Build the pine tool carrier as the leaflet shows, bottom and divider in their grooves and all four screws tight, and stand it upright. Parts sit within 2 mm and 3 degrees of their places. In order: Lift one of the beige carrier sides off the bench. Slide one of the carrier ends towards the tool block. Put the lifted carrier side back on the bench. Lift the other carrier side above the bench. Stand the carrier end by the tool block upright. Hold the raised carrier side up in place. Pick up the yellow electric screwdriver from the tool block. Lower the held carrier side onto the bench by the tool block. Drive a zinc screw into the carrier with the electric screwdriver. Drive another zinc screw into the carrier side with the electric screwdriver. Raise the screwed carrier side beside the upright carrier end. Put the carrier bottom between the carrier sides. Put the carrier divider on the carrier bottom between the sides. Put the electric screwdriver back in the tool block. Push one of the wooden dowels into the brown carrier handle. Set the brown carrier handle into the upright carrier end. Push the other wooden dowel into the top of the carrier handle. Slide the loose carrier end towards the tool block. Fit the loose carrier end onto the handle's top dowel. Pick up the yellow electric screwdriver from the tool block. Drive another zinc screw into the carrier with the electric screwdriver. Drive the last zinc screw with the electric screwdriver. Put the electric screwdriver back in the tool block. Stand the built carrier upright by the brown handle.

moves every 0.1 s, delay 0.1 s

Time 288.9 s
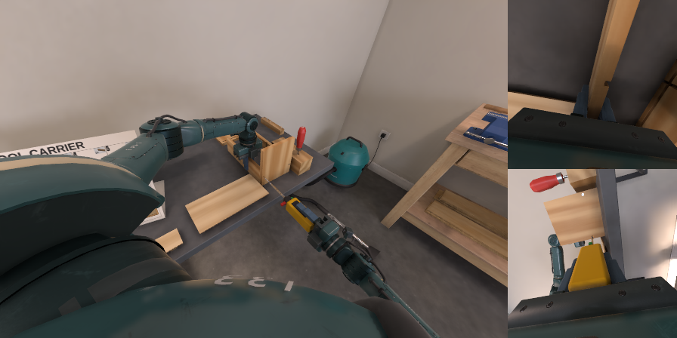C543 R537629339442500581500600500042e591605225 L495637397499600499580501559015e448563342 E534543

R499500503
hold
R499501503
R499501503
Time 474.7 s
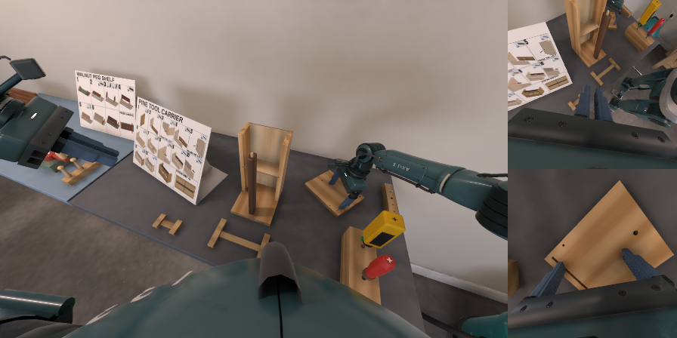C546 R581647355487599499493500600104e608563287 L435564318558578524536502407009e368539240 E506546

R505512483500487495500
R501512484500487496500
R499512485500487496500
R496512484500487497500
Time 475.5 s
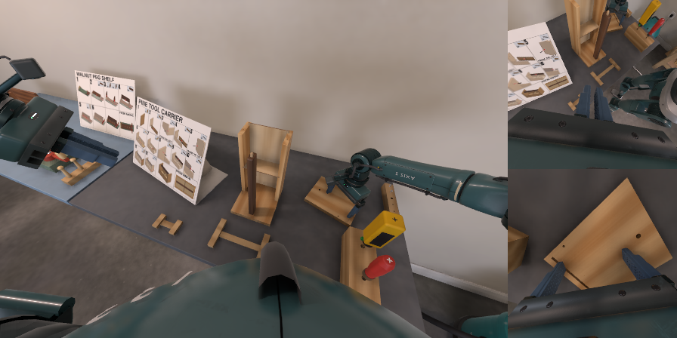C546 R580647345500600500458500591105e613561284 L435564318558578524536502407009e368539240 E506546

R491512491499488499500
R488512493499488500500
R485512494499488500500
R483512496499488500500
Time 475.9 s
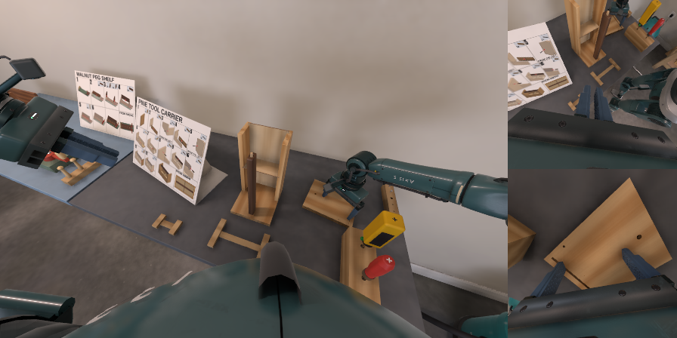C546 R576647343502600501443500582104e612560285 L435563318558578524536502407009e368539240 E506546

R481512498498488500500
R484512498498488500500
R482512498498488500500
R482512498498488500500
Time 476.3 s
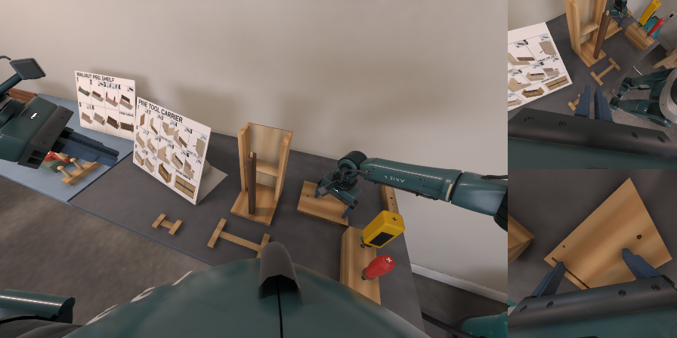C546 R570647344502600501431500573104e609561287 L435563318558578524536502407009e368539240 E506546

R482512498498488500500
R483511497499489500500
R486511497499491500500
R489511497498493500500
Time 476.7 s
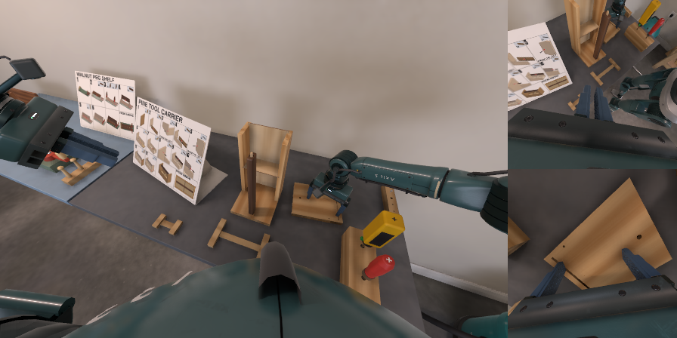C546 R564647344501600502422500562104e606561289 L435563318558578524536502407009e368539240 E506546

R492511498498495500500
R495511497
R496511497
hold
hold
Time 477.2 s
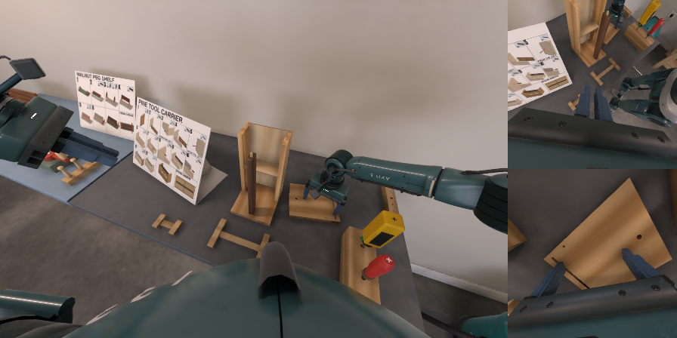C546 R562647344501600501419500559104e605561290 L435563318558578524536502407009e368539240 E506546

R496510496
R496509495
R495508493499500500500
R495508490499501500500
R497507489499503500500
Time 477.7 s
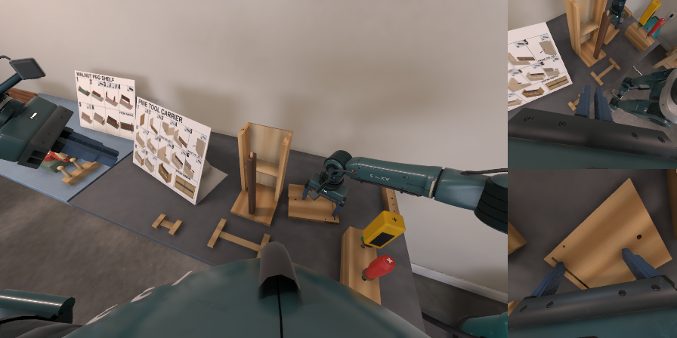C546 R560647342501600501419500559104e606561290 L435563318558578524536502407009e368539240 E506546

R498507487499505500500
R498507486499505499500
R496508485499505500500
R497508486499505500500
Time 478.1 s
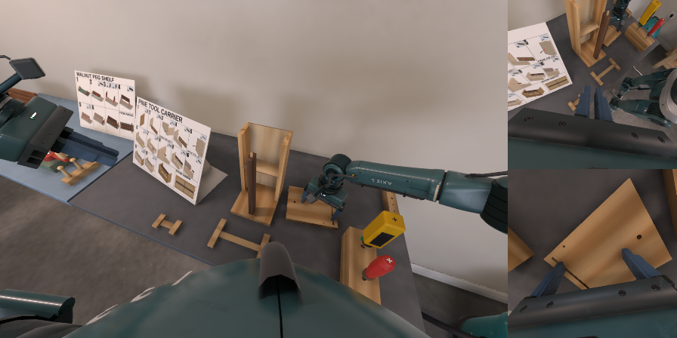C546 R559647338501600501424500565104e608561288 L435563318558578524536502407009e368539240 E506546

R497508487499505500500
R498508489499504500500
R499507492
R499507493499501500500
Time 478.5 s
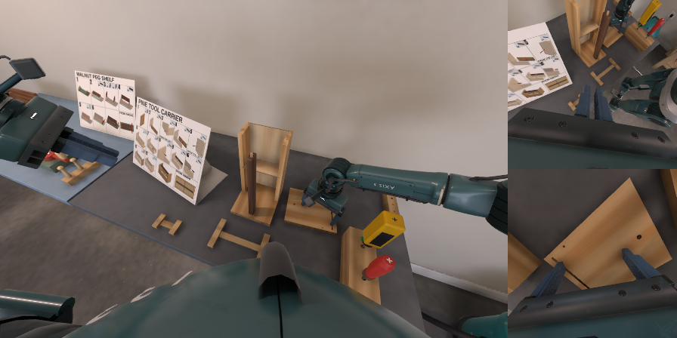C546 R558647335501600501427500569104e609561287 L435563318558578524536502407009e368539240 E506546

hold
hold
hold
Re498497502
Re496489507
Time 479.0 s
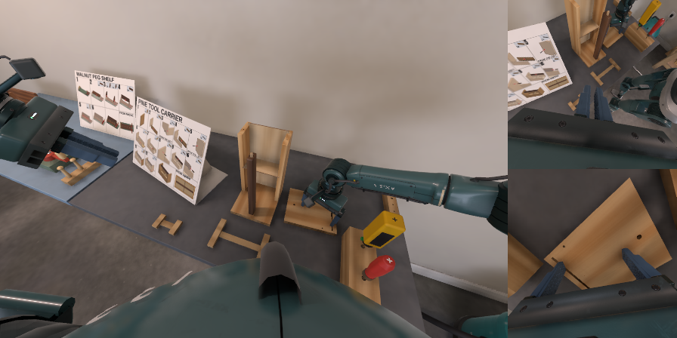C546 R557647335501600501428500569104e608561287 L435564318558578524536502407009e368539240 E506546

Re494484510
Re493482511
Re491481511
Re490482511
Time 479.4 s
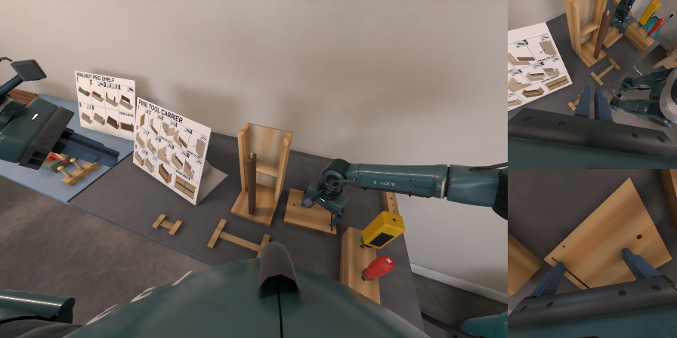C546 R557647335501600501428500569104e606552292 L435564318558578524536502407009e368539239 E506546

Re489483511
Re491489508
hold
hold
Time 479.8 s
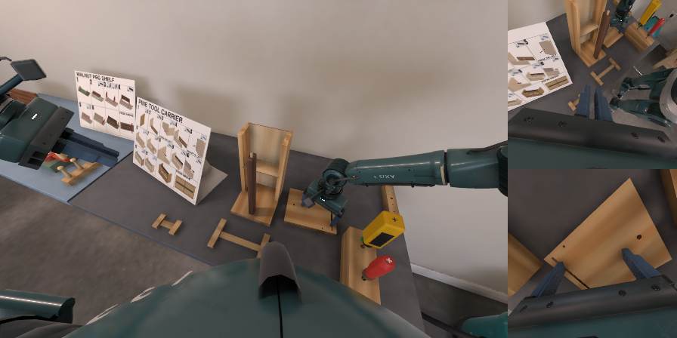C546 R558648335501600501428500569104e603546295 L435564318558578524536502407009e368539239 E506546

hold
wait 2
B499500500
B498501500
B497501500
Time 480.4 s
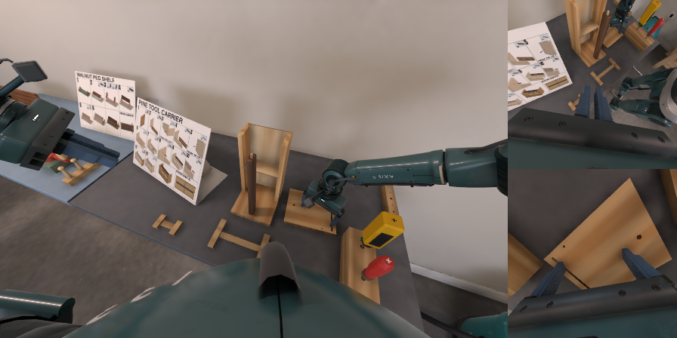C546 R557648335501600501428500569104e603546295 L435564318558578524536502407009e368539239 E506546

B496501500
B495501500
B494502500
B493502500
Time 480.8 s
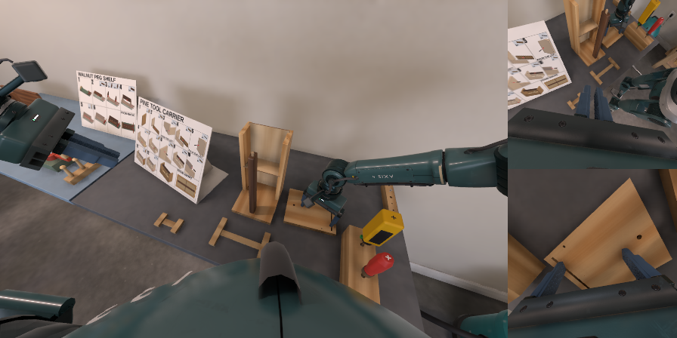C546 R557648335501600501428500569104e603547295 L435564318558578524536502407009e368539239 E506546

B492502500
B492502500
B491503499
B490503499
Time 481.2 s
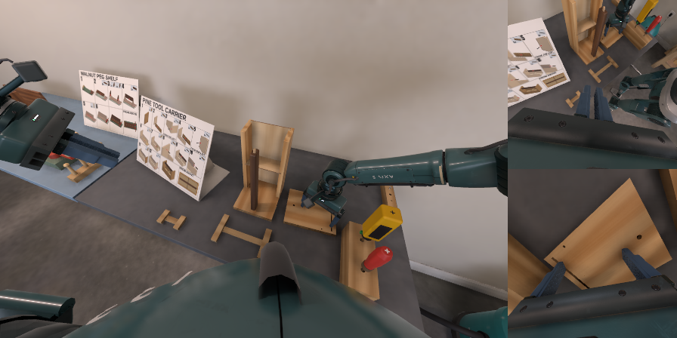C546 R557648335501600501428500569104e603547295 L435564318558578524536502407009e368539239 E506546

B489503500
B489503500
B488503500
B487504500
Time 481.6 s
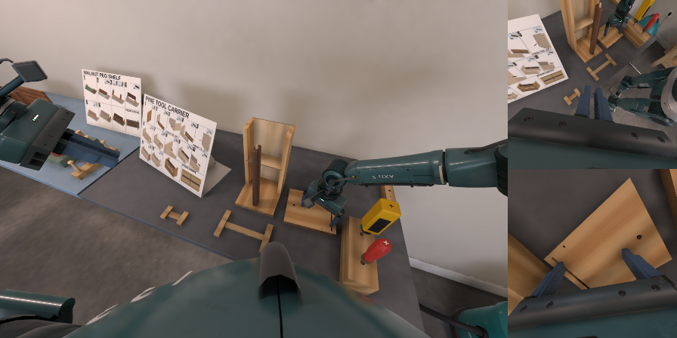C546 R557648335501600501428500569104e603547295 L435564318558578524536502407009e368539239 E506546

B486504500
B486504500
B486504500
B485504499
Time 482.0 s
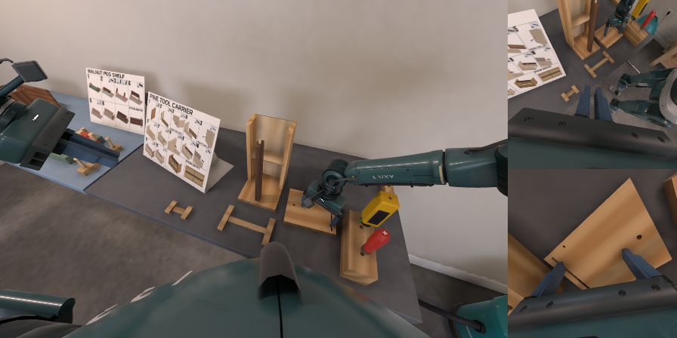C546 R557648335501600501428500569104e603547295 L435564318558578524536502407009e368539239 E506546

B484504499
B484505500
B484505500
B484505500
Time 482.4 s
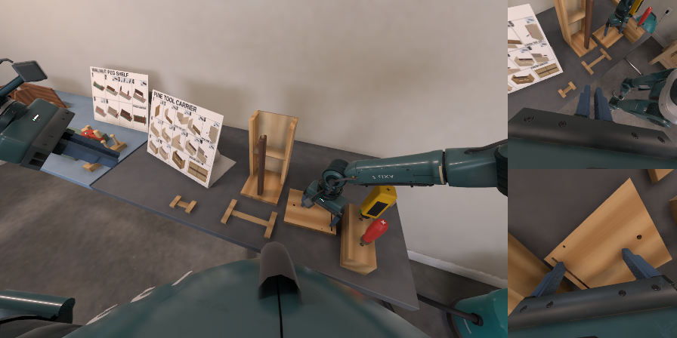C546 R557648335501600501428500569104e603547295 L435564318558578524536502407009e368539239 E506546

B484504500
B484504500
B483505499
B483505499
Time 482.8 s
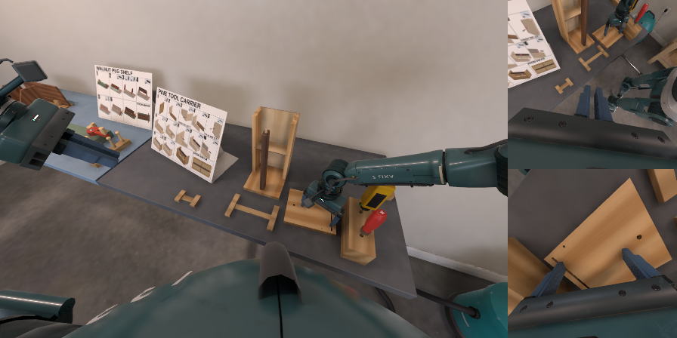C546 R557648335501600501428500569104e603547295 L435564318558578524536502407009e368539239 E506546

B483505500
B483505500
B483505500
B484505499
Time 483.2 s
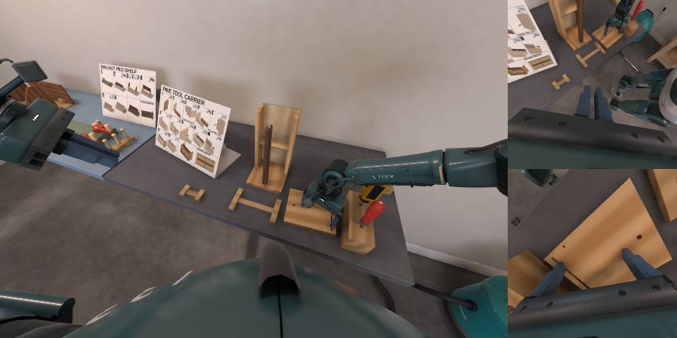C546 R557648335501600501428500569104e603547295 L435564318558578524536502407009e368539239 E506546

B484504500
B484504500
B484504500
B485505499
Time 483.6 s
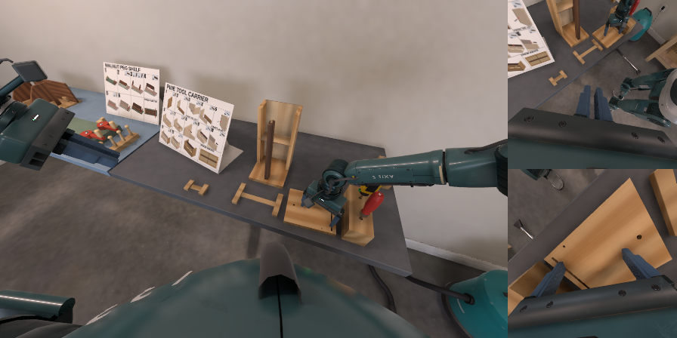C546 R557648335501600501428500569104e603547295 L435564318558578524536502407009e368539239 E506546

B485505499
B486504500
B486503500
B487503500
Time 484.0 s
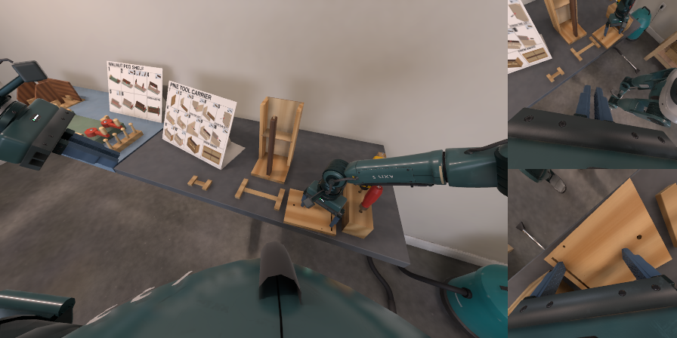C546 R557648335501600501428500569104e603547295 L435564318558578524536502407009e368539239 E506546

B487504500
B488504500
B489503500
B490503500
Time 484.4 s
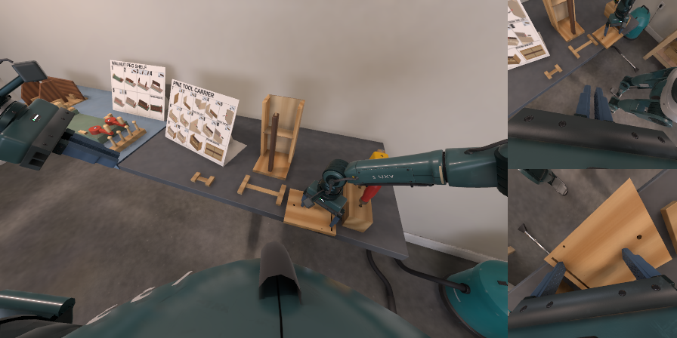C546 R557648335501600501428500569104e603547295 L435564318558578524536502407009e368539239 E506546

B490503500
B491503499
B492502499
B493502500
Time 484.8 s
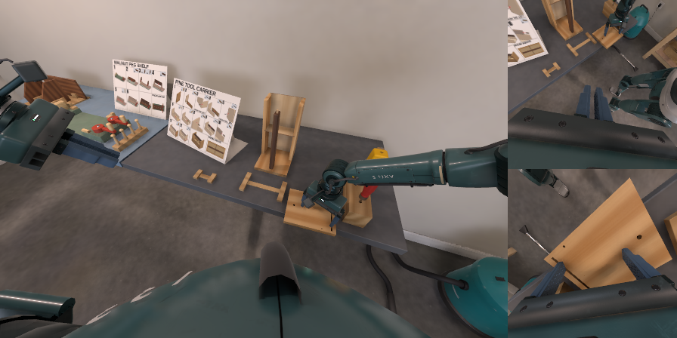C546 R557648335501600501428500569104e603547295 L435564318558578524536502407009e368539240 E506546

B493502500
B494502500
B496501500
B497501500
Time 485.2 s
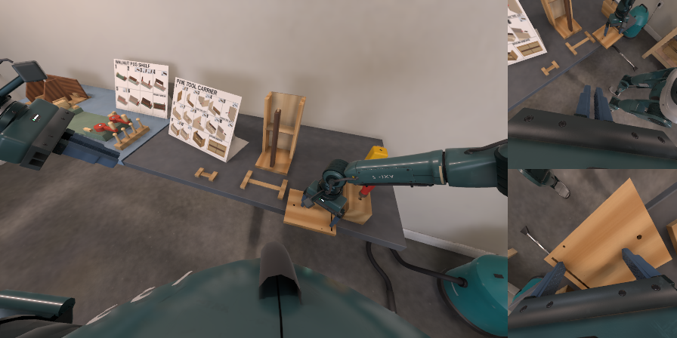C546 R557648335501600501428500569104e603547295 L435564318558578524536502407009e368539240 E506546

B497500500
hold
hold
hold
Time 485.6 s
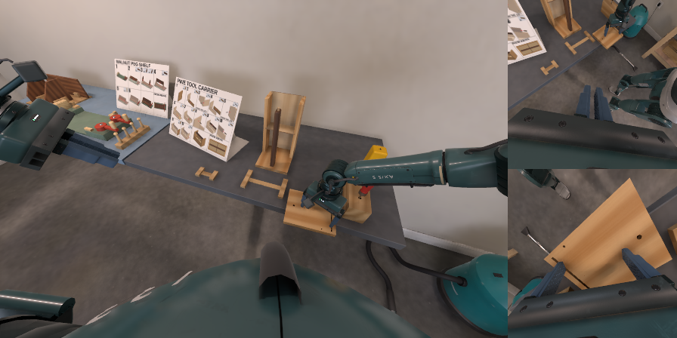C546 R557648335501600501428500569104e603547295 L435564318558578524536502407009e368539240 E506546

hold
hold
R500499500500500500500 L501500501500500500536
R500496500
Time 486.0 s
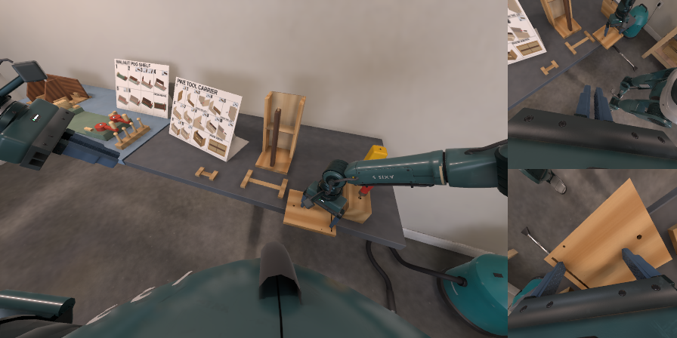C546 R557648334501600501428500569105e603546294 L435564318558578524536502407011e368539239 E506546

R500491501 L500500500
R500486500
R500480499
R501476499500501500460
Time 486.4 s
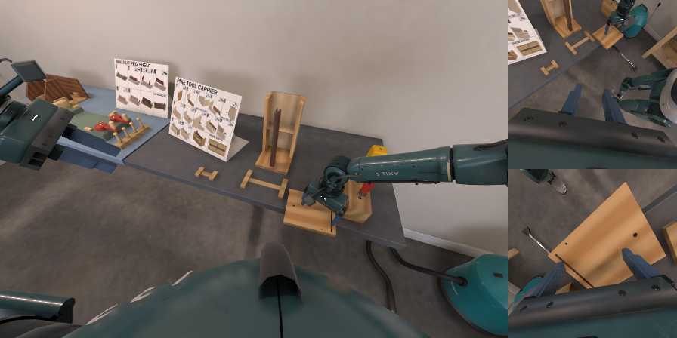C546 R557642334501600501428500569105e605543293 L435564317558578524536502407045e368539239 E506546

R503473496500502500460
R504471493500504500460
R506469490500507500460
R507467487499508500460
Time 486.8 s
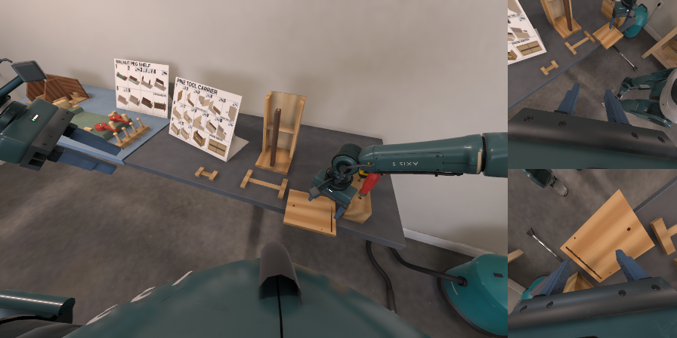C546 R559629331501600501432500573074e610536289 L435564317558578524536502407045e368539239 E506546

R509465483499510500460e516478482
R511464481500511500460
R512464480500512500460
R513465480499512500460
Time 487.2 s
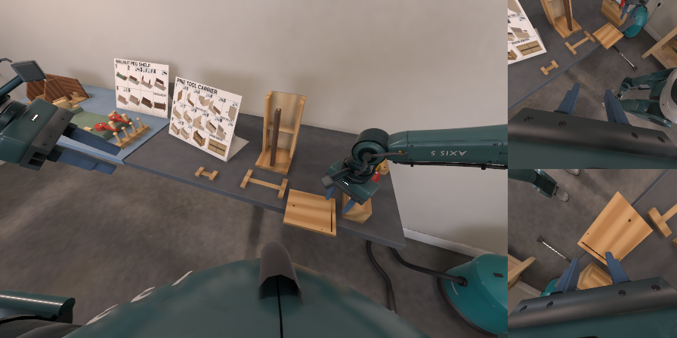C546 R563614324501600501445500583038e618527280 L435564317558578524536502407045e368539239 E506546

R515466480499512500462
R517467480500512500500
R520468480500512500500
R521469480499513500500e516493467
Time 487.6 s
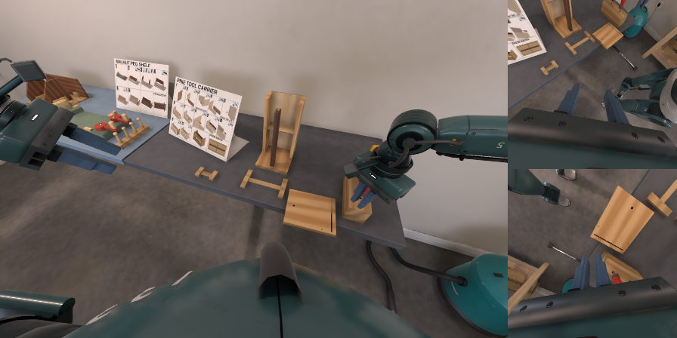C546 R571599315501600501460499592002e626524266 L435564317558578524536502407045e368539239 E506546

R522470480499513500500
R523470480499513499500
R522471481499512499500
R520472482499512500500
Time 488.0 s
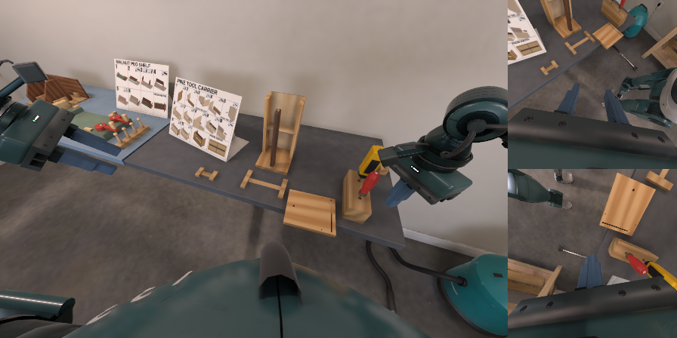C546 R580587307501600501479500598000e632524252 L435565317558578524536502407045e368539239 E506546

R517477485500510500500
R514483488500508500500
R509489492499505500500
R505493496499503499500
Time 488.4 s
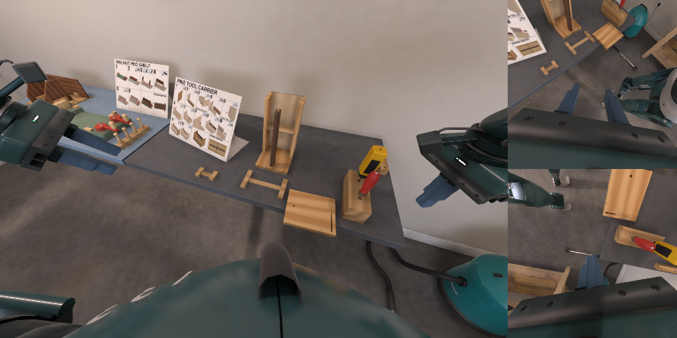C546 R586579302501600500491500600000e635527243 L435565317558578524536502407045e368539239 E506546

R502497499
hold
R500500500500500500500
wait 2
L501501503
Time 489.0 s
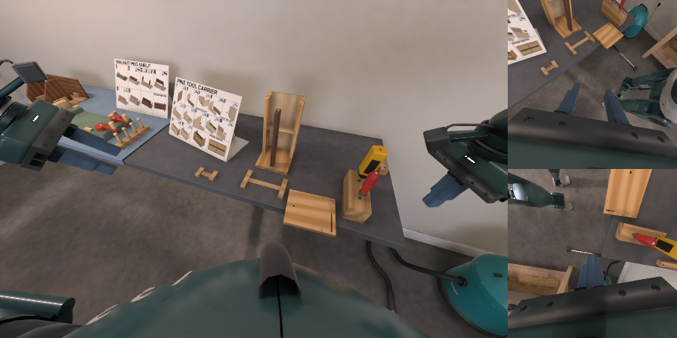C546 R587578301501600500492500600000e635527242 L435565317558578524536502407045e368539239 E506546

L503503508502501500500
L505507516504502500500
L507512524506503499500
R500500500 L510517531509503499500
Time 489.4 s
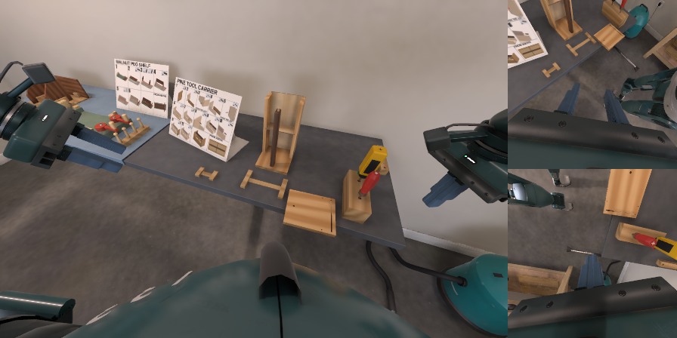C546 R587578301501600500492500600000e635527243 L436567322559577526534505406045e368539244 E506546

L513523537511504500500
L517528541513505500500
L521536544515506500500
L525543544518507501500
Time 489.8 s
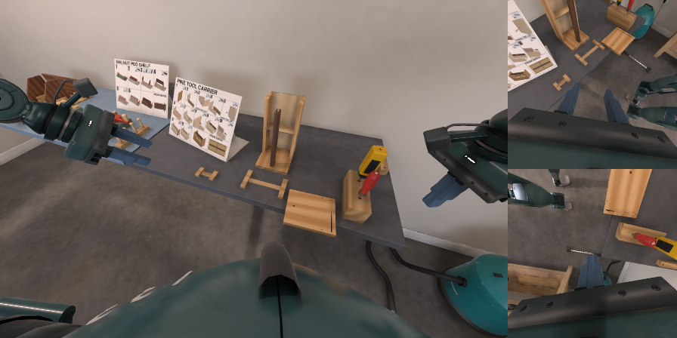C546 R587578301502600500492500600000e635527242 L443577339562571534527521406045e369541257 E506546

L529549542520508502500
L534555538521509503500
L538559531522509503500
L543562521524510503500
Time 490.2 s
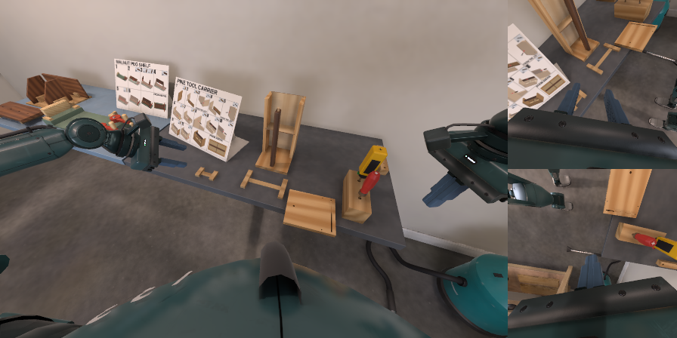C546 R587578301502600500492500600000e635527242 L456599356565562544514547413045e376550274 E506546

L547563510525511503500
L551561499525512502500
L554558488525512501500
L554552478525512500500
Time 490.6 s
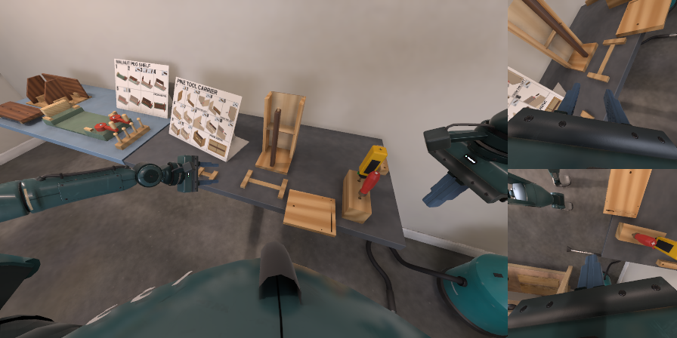C546 R587578301502600500492500600000e635527242 L477625358571547552499575434045e387569285 E506546

L554544468525511499500e532541509
L553536461524510497500
L549529457522508496500e531539497
L545520455520507496500
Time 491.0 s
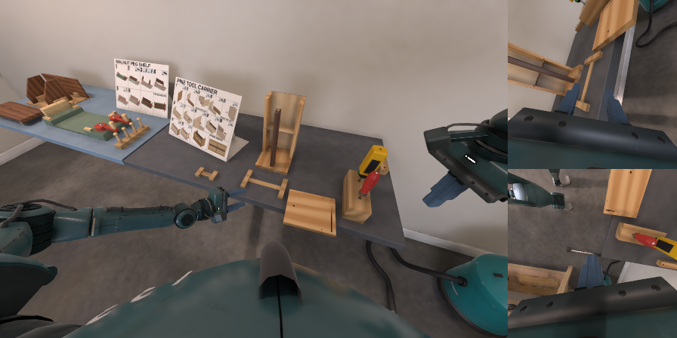C546 R587578301501600500492500600000e635527242 L500642344581525553493594466045e401586287 E506546

L540513456517506495500
L533507459514505494500e523524493
L526504464512504495500
L520502472509503496500
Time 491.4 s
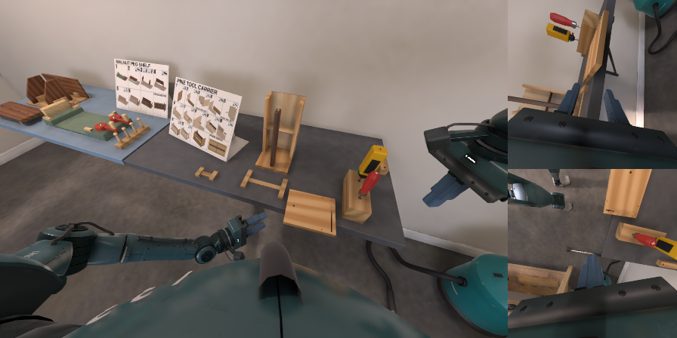C546 R587577301501600500492500600000e635527242 L516647326586506550499599490045e411597283 E506546

L514500480506502497500
L508500489503501498500
L503500496
L500500499500500500500
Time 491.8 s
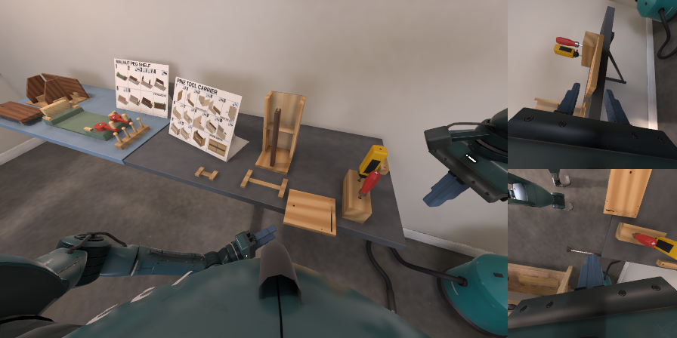C546 R587577301501600500492500600000e635527242 L521647318587499549503600498045e414600281 E506546

hold
hold
L503500502
L506501505
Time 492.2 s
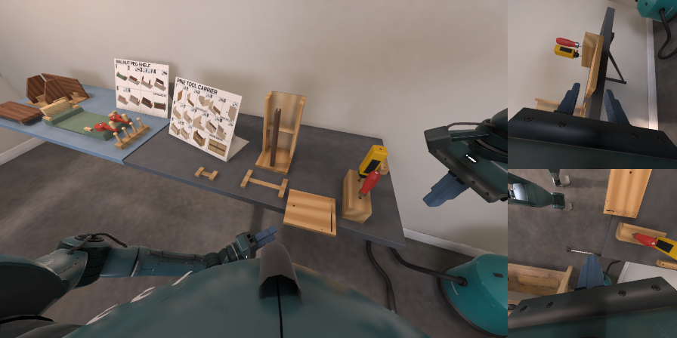C546 R587577301501600500492500600000e635527242 L521647318587499549503600498045e414600281 E506546

L511501508
L515501511e515501508
L520502514
L523502517
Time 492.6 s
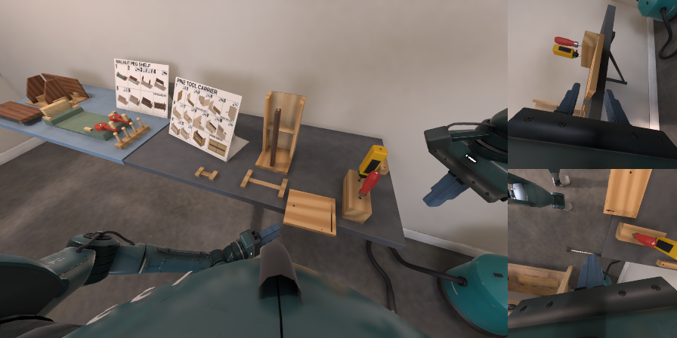C546 R587577301502600500492500600000e635527243 L526647322587498549503600498045e421601284 E506546

L524502517
L523501515
L521501513
L519501511
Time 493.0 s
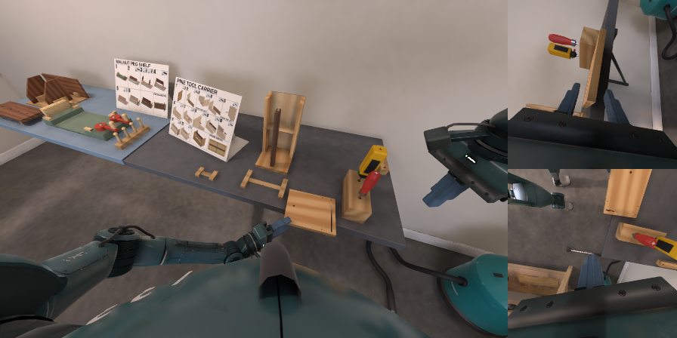C546 R587577301501600500492500600000e635527242 L537648329587498549503600498045e431602287 E506546

L516501508
L513500506
L508500505
L505500503
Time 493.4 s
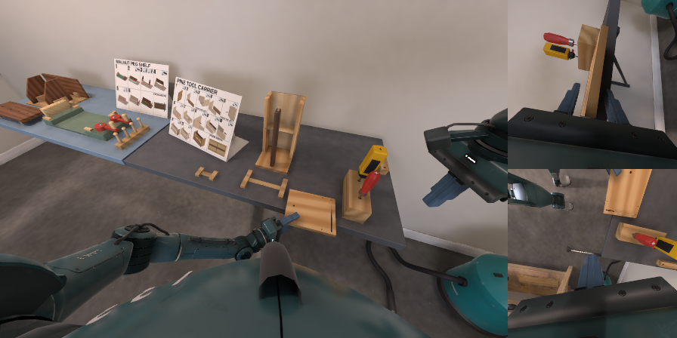C546 R587577301501600500492500600000e635527242 L543648332587498549503600498045e437602288 E506546

hold
hold
hold
L500500500500500500460
L500500500500500500460
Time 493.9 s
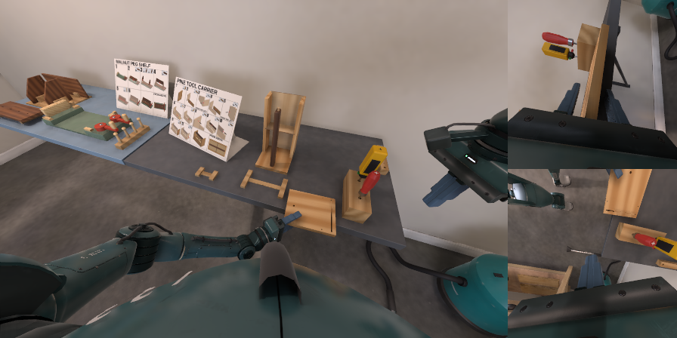C546 R587577301501600500492500600000e635527242 L544648333587499549503600498045e437602288 E506546

L500500500500500500460
L500500500500500500464
hold
hold
